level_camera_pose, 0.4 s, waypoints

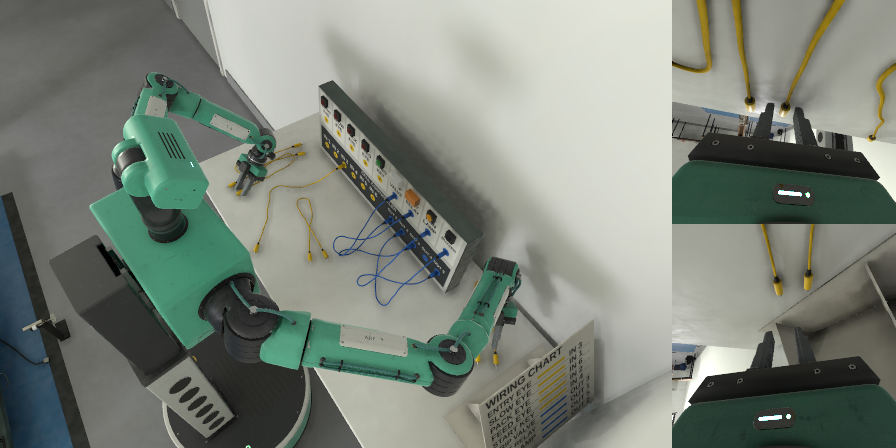R 420 1220 449, -9 77 -63, 99 0 -13, 30. L -341 1309 1057, -48 77 -43, 67 0 -74, 29. Base. Camera 2127, 0 82 57, 100 0 0
R605805362491577437599500487030 L415827514452577457567500426029 B500500500

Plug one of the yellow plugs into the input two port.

R605805362491577436599501487030 L415828514
